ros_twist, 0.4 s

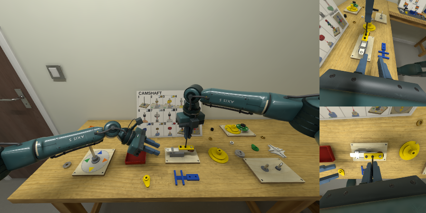R 499 -135 962, -1 0 -100, 22 -98 0, 4. L 457 8 925, 0 -85 -53, -100 0 0, 30. Base. Camera 121 -1 1313, 89 -1 -46, -1 -100 0

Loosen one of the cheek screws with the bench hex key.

right_twist: {linear: {x: 0.000, y: 0.000, z: 0.000}, angular: {x: 0.00, y: 0.00, z: -0.26}}
right_gripper: {position: 0.000}
left_twist: {linear: {x: 0.000, y: 0.000, z: 0.000}, angular: {x: 0.00, y: 0.00, z: 0.00}}
left_gripper: {position: 0.030}
cmd_vel: {linear: {x: 0.000, y: 0.000}, angular: {z: 0.000}}
